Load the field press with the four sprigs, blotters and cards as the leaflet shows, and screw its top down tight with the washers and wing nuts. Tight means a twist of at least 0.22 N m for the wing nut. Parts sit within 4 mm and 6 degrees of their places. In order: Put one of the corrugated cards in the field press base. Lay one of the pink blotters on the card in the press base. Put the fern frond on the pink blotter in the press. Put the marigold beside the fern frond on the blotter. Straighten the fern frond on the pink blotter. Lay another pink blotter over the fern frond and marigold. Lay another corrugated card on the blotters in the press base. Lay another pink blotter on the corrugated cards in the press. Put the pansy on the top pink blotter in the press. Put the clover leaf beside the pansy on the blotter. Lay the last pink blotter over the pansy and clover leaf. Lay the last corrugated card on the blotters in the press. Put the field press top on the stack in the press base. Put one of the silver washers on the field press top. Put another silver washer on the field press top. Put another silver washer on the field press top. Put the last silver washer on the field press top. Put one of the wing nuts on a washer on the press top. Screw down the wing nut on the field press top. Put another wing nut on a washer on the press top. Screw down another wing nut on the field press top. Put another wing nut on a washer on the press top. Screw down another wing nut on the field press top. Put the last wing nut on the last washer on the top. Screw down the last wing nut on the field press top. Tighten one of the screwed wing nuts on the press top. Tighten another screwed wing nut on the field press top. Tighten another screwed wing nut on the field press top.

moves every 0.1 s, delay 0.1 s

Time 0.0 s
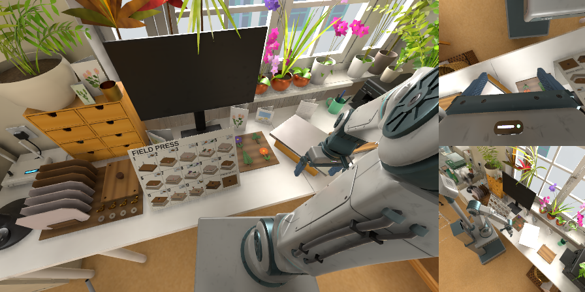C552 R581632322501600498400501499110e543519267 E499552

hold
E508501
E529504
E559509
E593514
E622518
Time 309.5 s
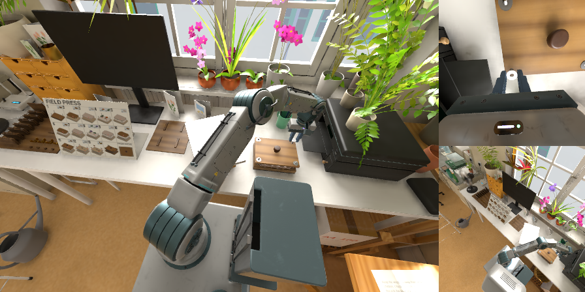C553 R595671389500600498401501512023e524582349 E420553

R500509500
R501509500
R501510500
hold
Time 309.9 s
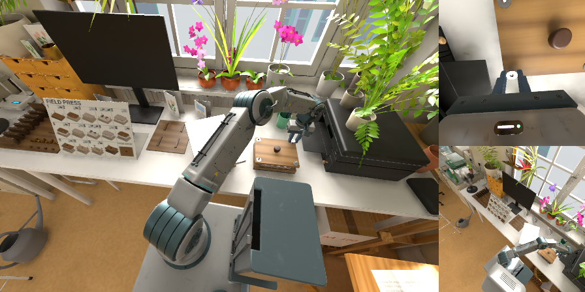C553 R595673389501600498401501512024e525583349 E420553

hold
hold
hold
hold
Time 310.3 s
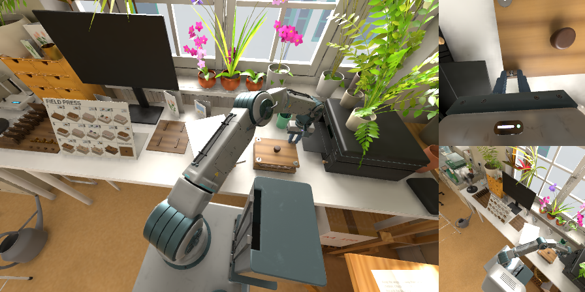C553 R595674389500600498401501512022e525584349 E420553

hold
R500498499
R500493499
R500490500
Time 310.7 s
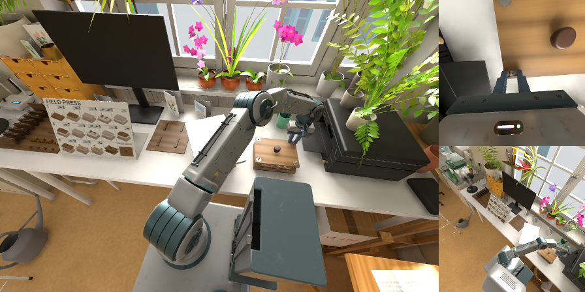C553 R595674389500600498401500512022e525584349 E420553

R500489500
R500493500
hold
hold
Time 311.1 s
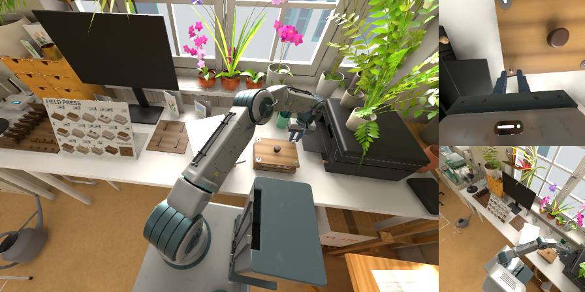C553 R595671389500600498401501512022e524582348 E420553

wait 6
R500501499
R500502498
R500505498
R499507499
R499509500
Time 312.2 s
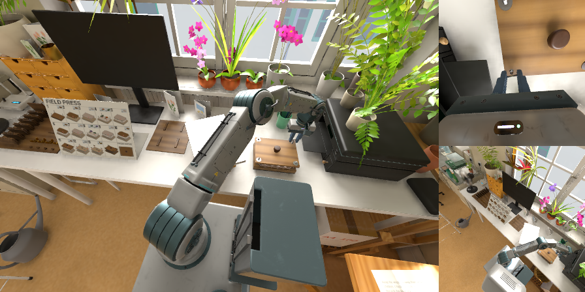C553 R595672389500600498401501512022e524582348 E420553

R500510499
R501508498
R500503498
R500502497
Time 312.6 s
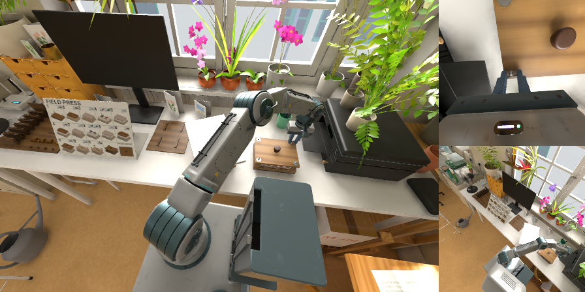C553 R595674389501600498401501512021e525583349 E420553

hold
hold
R500502498499500500515
hold
hold
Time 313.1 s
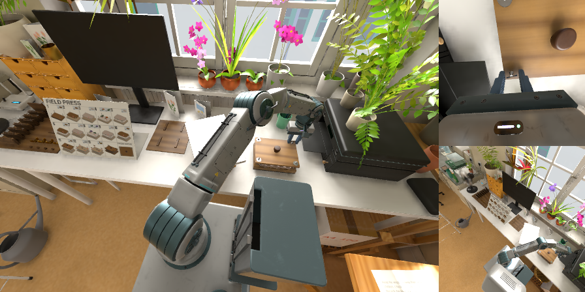C553 R595675389501600498401501512036e525583349 E420553

hold
R499494500
R500485501
R500474501
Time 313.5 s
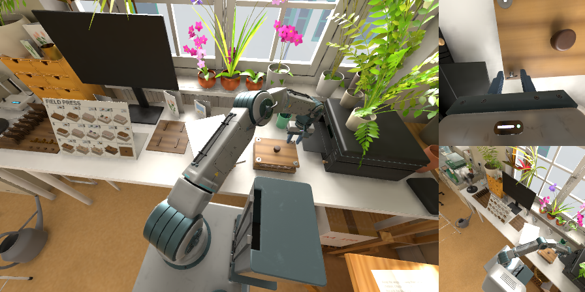C553 R595674389501600498401501512036e525583349 E420553

R500466500
R500466500
R500472500
R500483499
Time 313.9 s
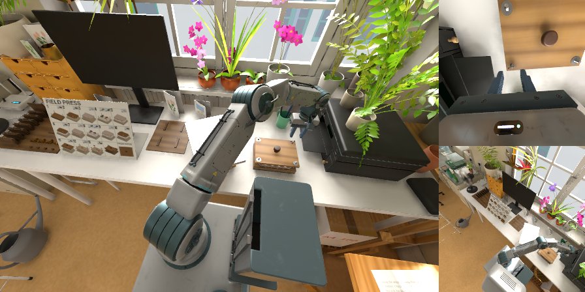C553 R595659389501600498401501512036e523576347 E420553

hold
hold
hold
hold
hold
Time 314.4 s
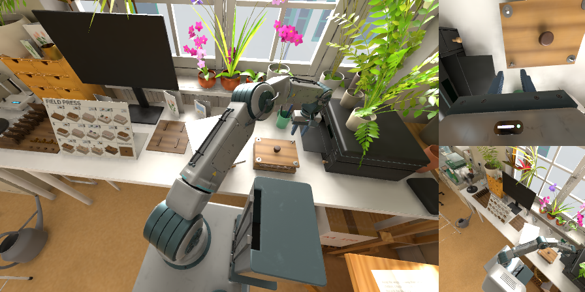C553 R595658389501600498401501512036e523575346 E420553

R500510501501493500500
R499521501501488500500
R499530501500490500500
R499530500500495500500
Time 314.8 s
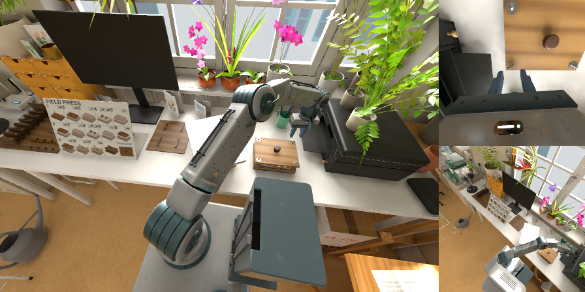C553 R595663389501600498400501501036e524576346 E420553

R499525500500498500500e501514506
R499517500
R499509501
hold
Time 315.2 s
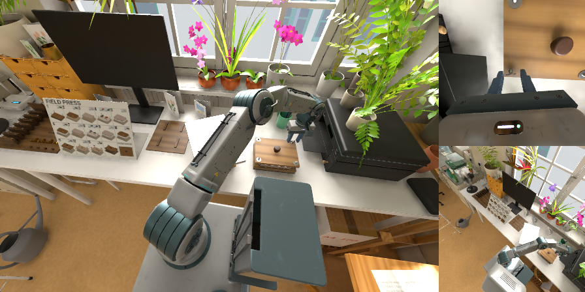C553 R594673389501600498400501499036e524582348 E420553

hold
R500500500500500500495
hold
hold
R500499500500500500495
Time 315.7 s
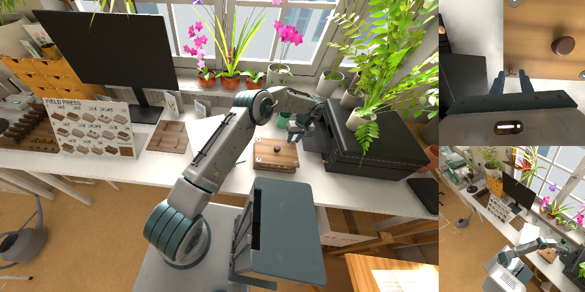C553 R594673389501600498400501499031e524582349 E420553

hold
R500500500500500500495
hold
R499500500500500500495
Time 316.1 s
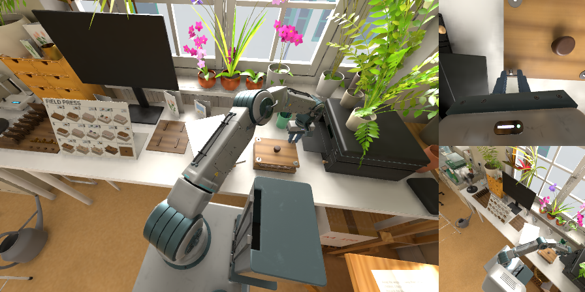C553 R595673389501600498400501499022e525582349 E420553

hold
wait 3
R497493499
R493487499
R485488497
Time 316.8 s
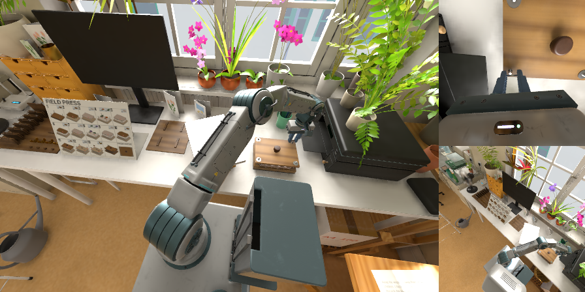C553 R594671389501600498400501499022e524581348 E420553

R478495496
R477502496
R481506497
R489509498
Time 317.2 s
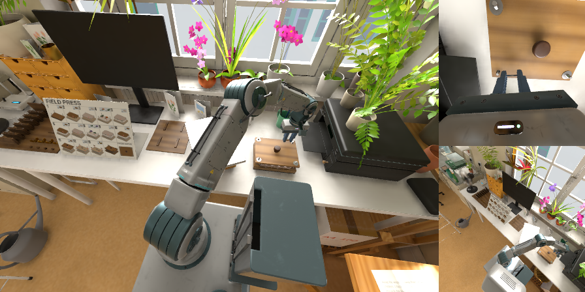C553 R586670388501600498400501499022e518574349 E420553

R495510498
R499508497
R501506496
R501506496
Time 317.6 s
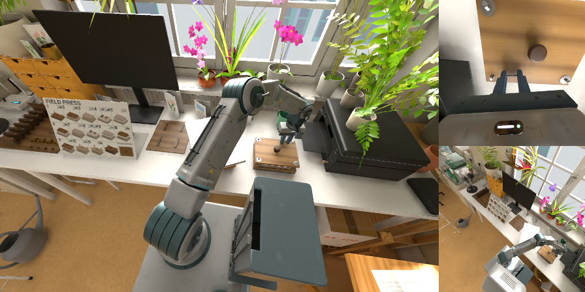C553 R584673387501600498400501498022e516573350 E420553

R500506497
hold
hold
hold
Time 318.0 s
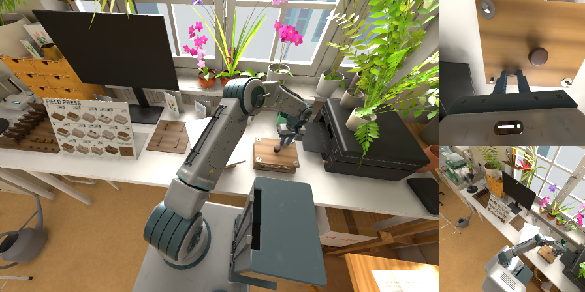C553 R584675386501600499400501499022e517574349 E420553

hold
hold
R500503500500500500515
R500503500500500500514
hold
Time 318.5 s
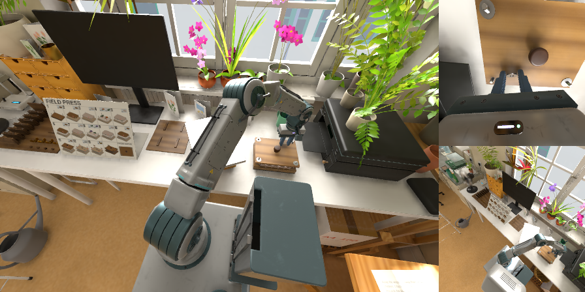C553 R584675386501600499400501499037e517574349 E420553

hold
R500496499500502500500
R500488498500506500500
R499482497500509500500
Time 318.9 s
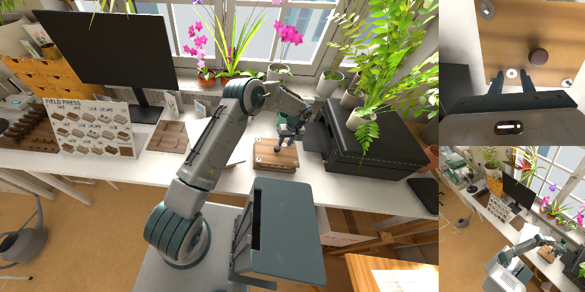C553 R583674385500600499400500501036e517574349 E420553

R499480497500509500500
R500485497500507500500
R500492498
hold
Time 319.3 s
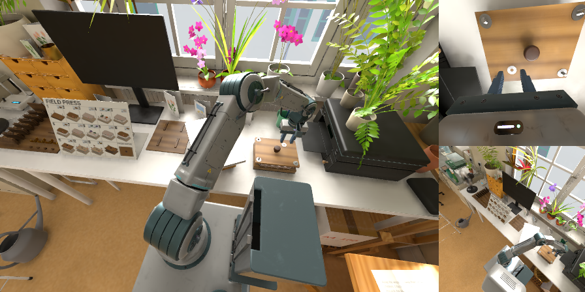C553 R583667384500600499401501512036e515570348 E420553

hold
hold
hold
R500510502
R500519503
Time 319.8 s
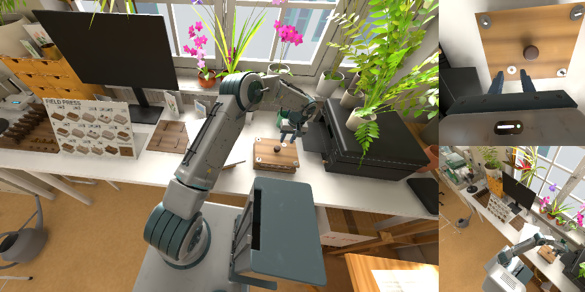C553 R583668385500600499401501512036e515570349 E420553

R500522502
R500517500
R500509499
hold
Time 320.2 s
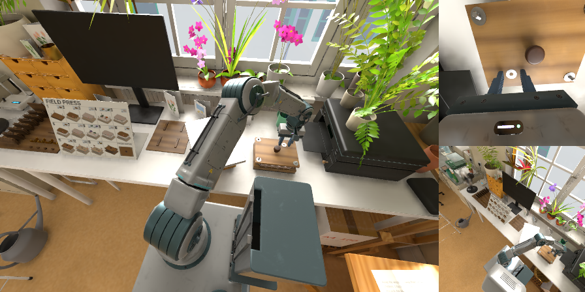C553 R583675385500600499401500512036e516573350 E420553

R500501499500500500464
hold
R500502500
hold
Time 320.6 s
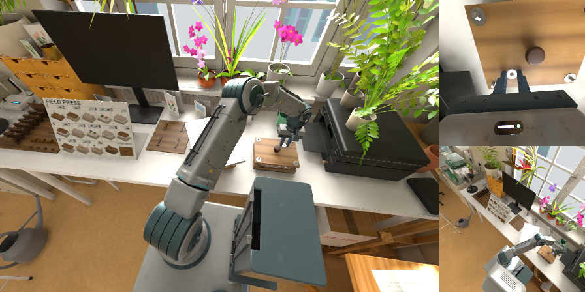C553 R583675385500600498401500512022e516574350 E420553

hold
hold
R506489502
R514477505
R526472509
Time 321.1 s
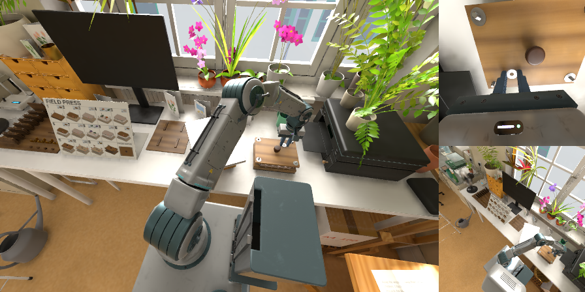C553 R584674385500600498401500512022e517574349 E420553

R532480512
R524497509
R510510504
R500511501
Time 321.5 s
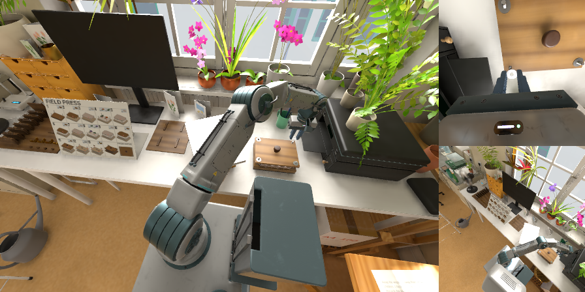C553 R594666389500600498401500512022e524579348 E420553

hold
hold
hold
hold
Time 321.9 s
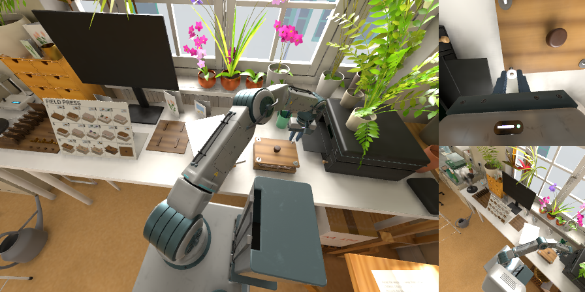C553 R595669389500600499401500512022e524581348 E420553

hold
hold
R501501498
R501503496
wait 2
R500500500
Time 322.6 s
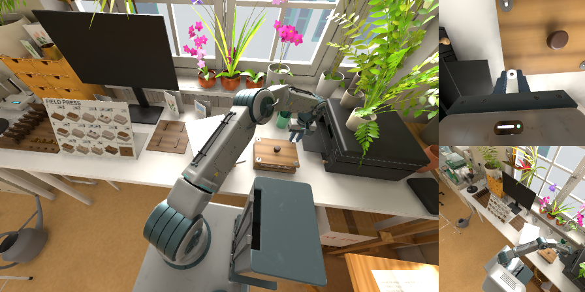C553 R595670388500600499401500512022e524581348 E420553

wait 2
R500503500
R500507500
R501509501
R501509501
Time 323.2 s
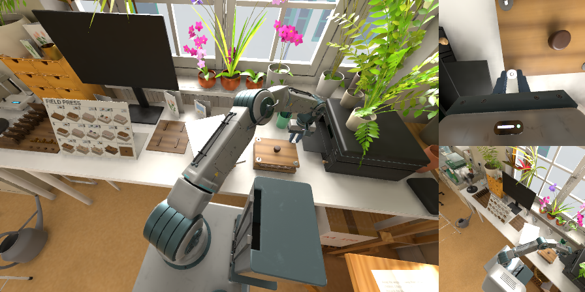C553 R595672388500600498401500512022e525581348 E420553

R500508500
R500507500
R500505500
hold
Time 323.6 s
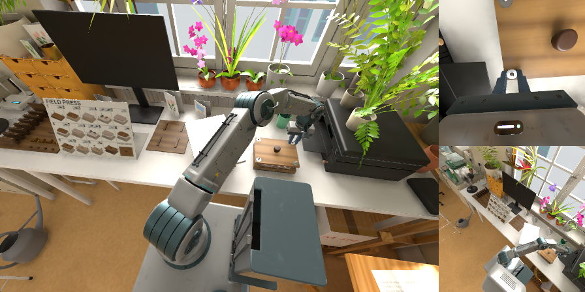C553 R595675389500600498401500512022e525583348 E420553

hold
R500500500500500500515
hold
hold
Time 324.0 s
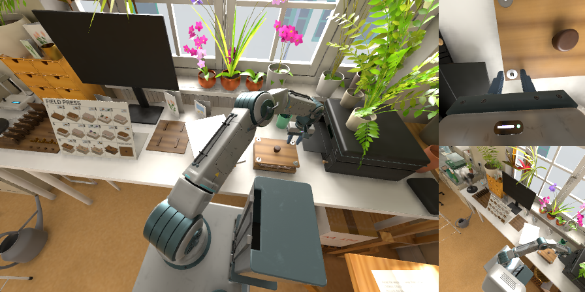C553 R595675389500600498401500512037e525584348 E420553

hold
R500499500
R500491500
R500481500
R499470500
R499466500e493485498
